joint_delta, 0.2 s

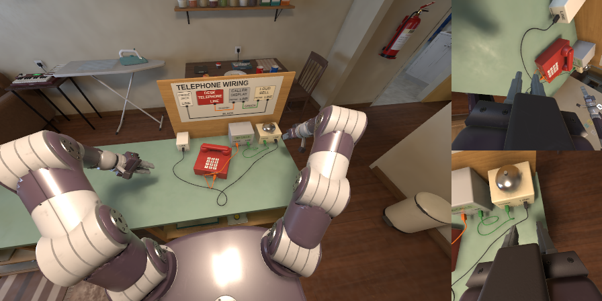R joints 33 38 12 85 52 23 -79, 571 -441 176, 57 0 -82, 0 -100 0, 40. L joints 33 16 32 92 47 52 -36, 450 286 188, 28 -50 -82, 41 -71 57, 22. Torso joints 704. Base. Camera 19 -11 775, 64 -9 -77, -14 -99 0

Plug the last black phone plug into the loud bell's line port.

done
